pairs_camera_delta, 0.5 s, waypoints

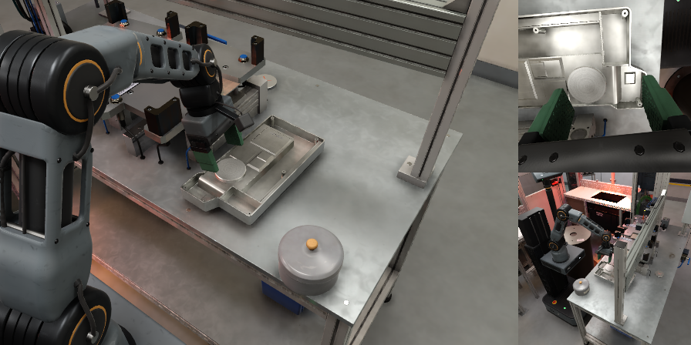R -75 -42 893, 23 77 59, -51 61 -60, 80. Camera 750, 0 -69 -72

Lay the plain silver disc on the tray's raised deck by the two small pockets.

position x=-10 y=+2 z=-26 rotation rx=-0.2 ry=+0.0 rz=+0.1
